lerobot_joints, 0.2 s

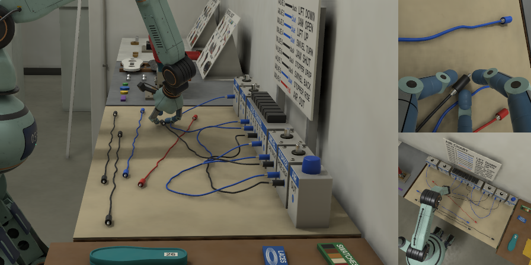R joints -12 50 100 -116 -48 91, 421 273 806, -19 67 -72, 73 58 35, 22, tips 0 -19 147, 17 10 147, -17 10 147. Torso joints 280. Base. Camera 401 -1763 1344, 7 96 -28, 100 -6 2
{"j1.pos": -11.8, "j2.pos": 50.5, "j3.pos": 99.7, "j4.pos": -115.9, "j5.pos": -48.4, "j6.pos": 90.5, "grip.pos": 16, "thumb_x.pos": 0.0, "thumb_y.pos": -18.8, "thumb_z.pos": 146.7, "index_x.pos": 16.5, "index_y.pos": 9.7, "index_z.pos": 146.7, "middle_x.pos": -16.6, "middle_y.pos": 10.1, "middle_z.pos": 146.6, "t1.pos": 280.0, "forward.pos": 0.0, "left.pos": 0.0, "turn_left.pos": 0.0}

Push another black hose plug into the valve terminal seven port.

{"j1.pos": -11.4, "j2.pos": 50.3, "j3.pos": 100.8, "j4.pos": -115.3, "j5.pos": -48.6, "j6.pos": 89.3, "grip.pos": 15, "thumb_x.pos": 0.0, "thumb_y.pos": -18.4, "thumb_z.pos": 146.8, "index_x.pos": 16.4, "index_y.pos": 9.4, "index_z.pos": 147.2, "middle_x.pos": -17.3, "middle_y.pos": 9.4, "middle_z.pos": 146.9, "t1.pos": 280.0, "forward.pos": -0.1, "left.pos": 0.0, "turn_left.pos": 0.0}
